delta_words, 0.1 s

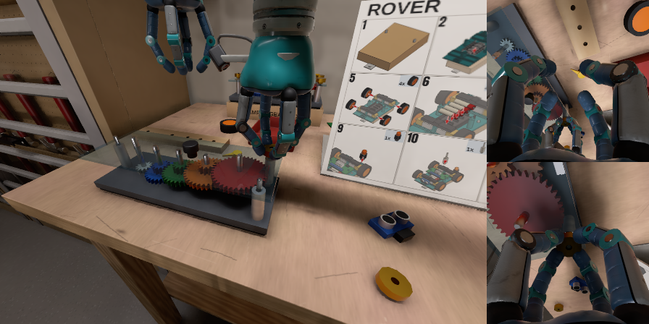R 39 116 218, 0 100 -1, 98 0 18, 18, tips 0 -15 123, 16 0 123, 0 16 123, -15 0 122. L -102 24 349, 0 100 0, -7 0 100, 36, tips 0 25 123, 24 0 123, 0 -25 123, -25 0 123. Base. Head 26 33. Camera 198, 0 55 84, 100 0 0

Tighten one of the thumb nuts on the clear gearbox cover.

R up 1 cw 10 close 15t500523485i470500480m502469479r530500478 L right 0t500500500i500500500m500500500r500500500 B500500500
